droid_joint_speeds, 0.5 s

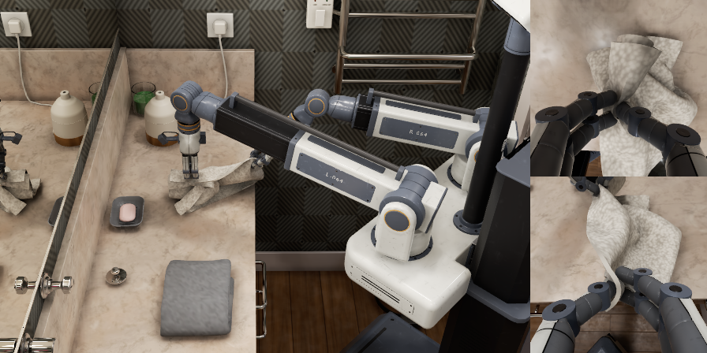R joints -32 95 22 17 -56 73, 523 197 124, 40 54 -74, 73 -68 -10, 0, tips 0 -6 146, 12 5 147, -12 5 147. L joints 17 99 186 0 -99 119, 624 342 113, 0 0 -100, 71 -70 0, 0, tips 0 5 143, 12 -9 145, -12 -8 145. Torso joints 615. Camera -540 1280 1308, 53 -56 -63, -72 -70 1

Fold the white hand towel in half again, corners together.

[-0.09, -0.12, 0.000, -0.04, 0.07, 0.07, 1.00, 0.000, 0.000, 0.000, 0.000, 0.000, 0.000, 0.000, 0.000, 0.000, 0.08, -0.18, -0.040, 0.00, 0.18, -0.08, 1.00, 0.000, 0.000, 0.000, 0.000, 0.000, 0.000, 0.000, 0.000, 0.000, 0.000]
